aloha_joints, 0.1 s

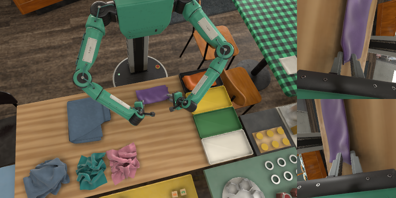R joints 75 28 -105 75 -51 83 -45, 516 -107 25, -66 34 -66, 71 0 -71, 20. L joints 80 25 -112 75 -44 79 -47, 514 82 29, -67 -34 -66, -71 1 71, 20. Torso joints 658. Base. Camera 1034 -239 1293, -39 13 -91, 25 97 3
[1.392, 0.432, -1.960, 1.307, -0.770, 1.373, -0.819, 0.18, 1.311, 0.496, -1.826, 1.309, -0.886, 1.446, -0.788, 0.18, 0.658, 0.000, 0.000, 0.000]

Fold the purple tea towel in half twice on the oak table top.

[1.392, 0.432, -1.960, 1.307, -0.770, 1.373, -0.820, 0.18, 1.311, 0.495, -1.826, 1.309, -0.886, 1.446, -0.788, 0.18, 0.658, 0.000, 0.000, 0.000]
